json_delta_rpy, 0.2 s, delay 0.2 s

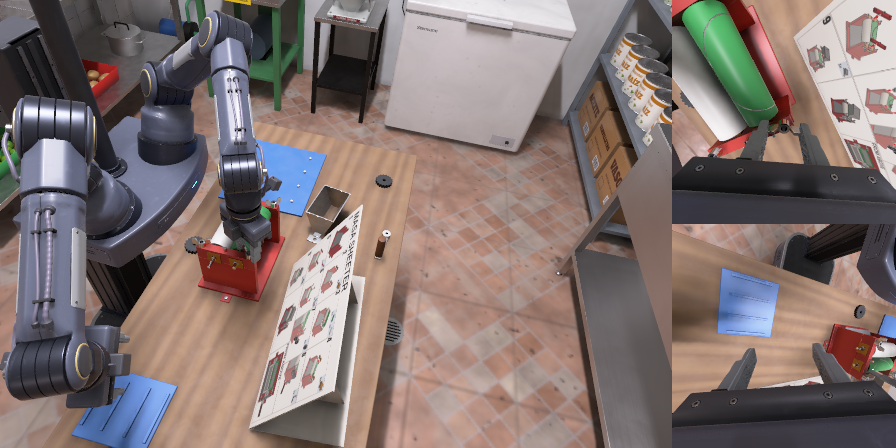R 354 -493 205, -15 40 -91, -31 85 42, 72. L 441 -162 161, 0 0 -100, 89 -46 0, 39. Base. Camera 735 -719 933, -13 67 -73, 96 27 8

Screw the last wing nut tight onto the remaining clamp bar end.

{"left": {"rotation": {"roll": 0.0, "pitch": 0.0, "yaw": -13.1}, "grip": 0.25}}
